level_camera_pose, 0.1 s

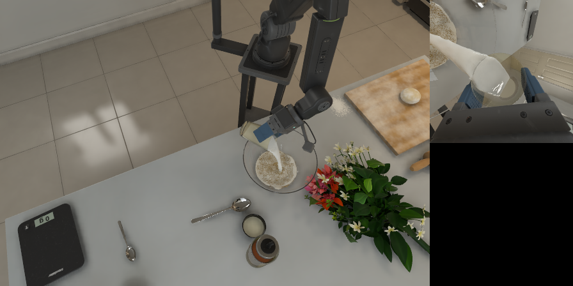R 124 721 396, -77 57 -29, -44 -80 -40, 68. Camera 900, -3 89 46, 100 3 0
R531680349423557471456420460068

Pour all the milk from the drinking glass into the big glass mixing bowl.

R531680348420551469466418454058
